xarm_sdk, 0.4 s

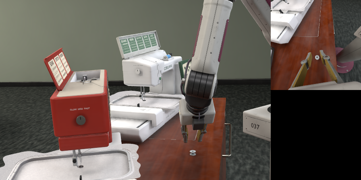R 341 -139 66, -32 -56 -77, -87 50 0, 34. Camera 998 704 467, -46 -86 -21, -87 49 -7
arm.set_servo_cartesian([341.3, -139.5, 66.4, 180.0, -39.8, -119.7])
arm.set_gripper_position(201)

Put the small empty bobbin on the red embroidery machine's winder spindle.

arm.set_servo_cartesian([341.2, -139.5, 54.7, 180.0, -39.9, -119.6])
